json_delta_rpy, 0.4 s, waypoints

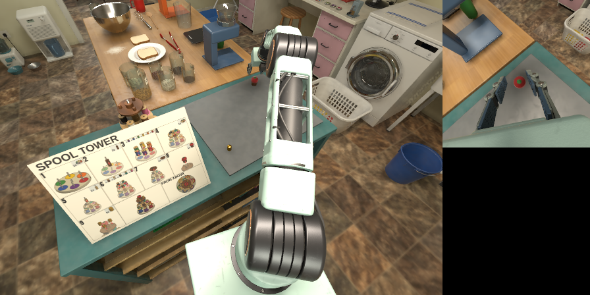R 799 -325 96, 57 -14 -81, -25 -97 0, 53. Base. Head -18 54. Camera -10 113 696, 56 -18 -81, -30 -95 0

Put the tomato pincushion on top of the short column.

{"arm": {"position": {"x": -2.7, "y": -0.4, "z": -30.4}, "rotation": {"roll": -0.2, "pitch": -0.2, "yaw": -0.1}}, "base": {"forward": 0.0, "left": -0.1, "turn_left": 0.0}}
